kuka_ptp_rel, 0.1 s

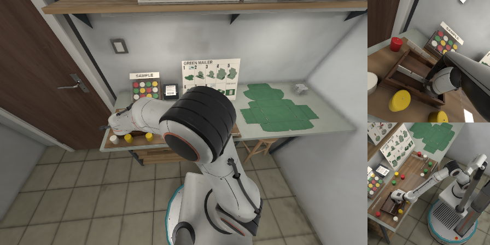R joints -67 24 107 -75 43 90, 411 534 45, 10 2 -99, 96 26 10, 0, tips 21 57 176, 23 78 178, 9 64 90, -15 61 79, -31 60 72. Torso joints 480. Camera 13 171 697, 58 10 -81, 18 -98 0

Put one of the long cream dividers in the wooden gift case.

SET_thumb({thumb_x -0.2, thumb_y -1.7, thumb_z -0.1})
SET_index({index_x -0.1, index_y 1.0, index_z 0.2})
